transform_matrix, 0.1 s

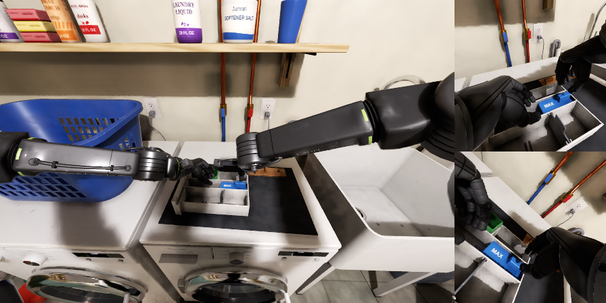R 513 10 106, 0 0 -100, 100 6 0, 19, tips 13 24 104, 18 55 106, 3 55 105, -10 55 102, -23 57 92. L 482 112 107, 1 -61 -80, -100 -2 0, 19, tips 13 -24 105, 18 -55 105, 3 -55 105, -10 -55 102, -23 -58 92. Base. Camera 140 12 480, 80 10 -59, 13 -99 0
right matrix: -0.055 0.998 0.001 0.513 0.998 0.055 0.004 0.010 0.004 0.002 -1.000 0.106; gripper: 0.019; thumb: 0.013 0.024 0.104; index: 0.018 0.055 0.106; middle: 0.003 0.055 0.105; ring: -0.010 0.055 0.102; little: -0.023 0.057 0.092
left matrix: 0.012 -1.000 0.011 0.482 -0.796 -0.016 -0.605 0.112 0.605 -0.002 -0.796 0.107; gripper: 0.019; thumb: 0.013 -0.024 0.105; index: 0.018 -0.055 0.105; middle: 0.003 -0.055 0.105; ring: -0.010 -0.055 0.102; little: -0.023 -0.058 0.092
base: 0.000 0.000 0.000

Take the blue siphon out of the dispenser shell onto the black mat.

right matrix: -0.056 0.998 0.001 0.512 0.998 0.056 0.004 0.010 0.004 0.001 -1.000 0.100; thumb: 0.013 0.023 0.105
left matrix: 0.011 -1.000 0.011 0.483 -0.796 -0.016 -0.605 0.112 0.605 -0.002 -0.796 0.099; thumb: 0.013 -0.023 0.105; index: 0.018 -0.054 0.106; little: -0.023 -0.057 0.092
